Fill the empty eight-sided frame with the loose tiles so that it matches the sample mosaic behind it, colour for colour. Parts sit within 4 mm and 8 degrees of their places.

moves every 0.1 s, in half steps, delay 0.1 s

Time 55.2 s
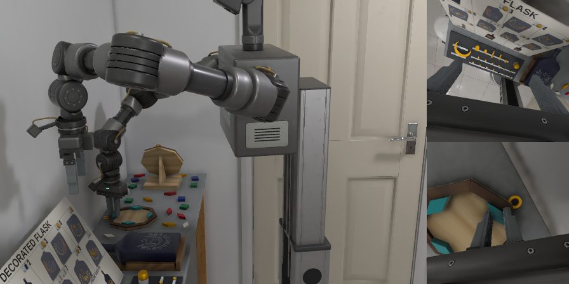C517 R400700668500600500409500541020e430588702 L417608520500600500488500599110e464531482

hold
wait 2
R500500500500500500514
R500500500500500500512
hold
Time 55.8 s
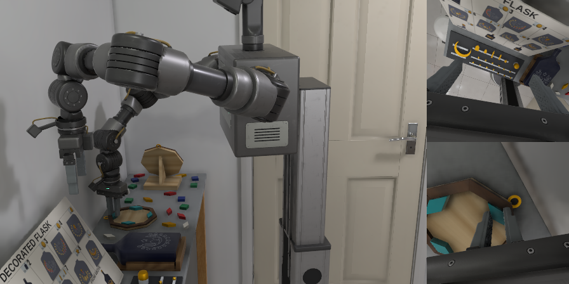C517 R400700668500600500409500541027e430588702 L417608520500600500488500599110e464531482

hold
hold
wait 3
R500490500
R501480501
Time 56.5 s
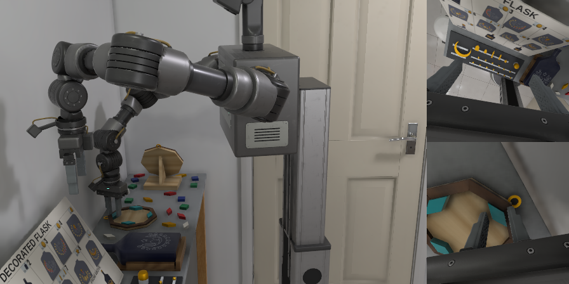C517 R400700668500600500409500541032e430588702 L417608520500600500488500599110e464531482

R506466503
R517458506
R542462512e508468540
R572476519500498500500e518476553
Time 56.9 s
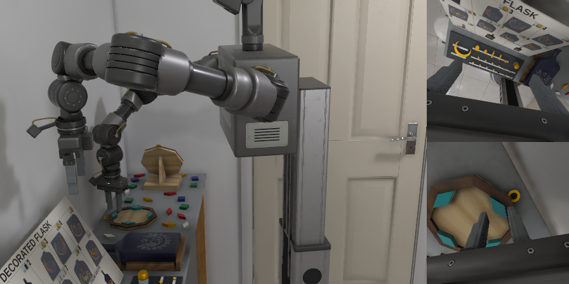C517 R402692669499600500409499541032e431582708 L417609520500600500488500599110e464532482

R593488524e526490558
R600496525e532500556
R600502522499498499500e532504550
R596502521
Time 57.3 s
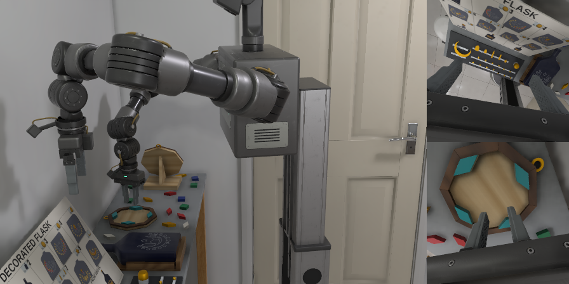C517 R422690674499600500408499540032e437581720 L417608520500600500488500599110e464531482

R589500519501498499500
R583500517
R576502515500498500500
R566504516
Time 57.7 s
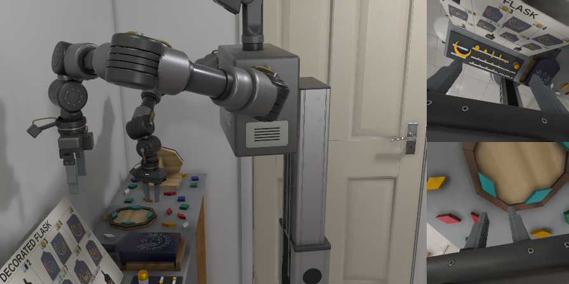C517 R440690677499600500408499539032e443583727 L417609520500600500488500599110e464531482

R555516513e515514516
R541530508
R524538502
R508538500
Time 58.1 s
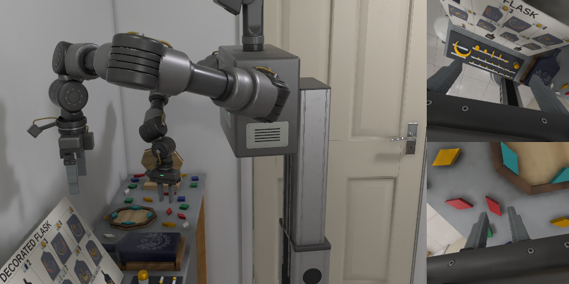C517 R451695680499600500408499538032e446588729 L418608520500600500488500599110e464532482

R501534499
R500526497
R500518500
R500510500
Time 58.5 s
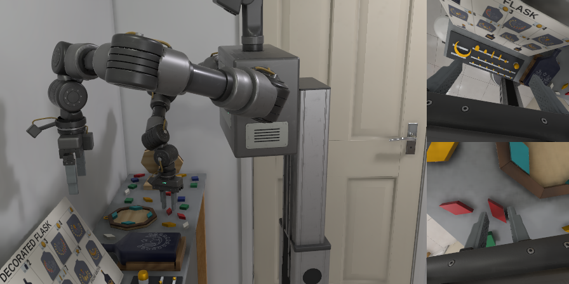C517 R451701680499600500408499538032e446592728 L417608520500600500488500599110e464532482

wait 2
R500500500
hold
R500500500500498500483
hold
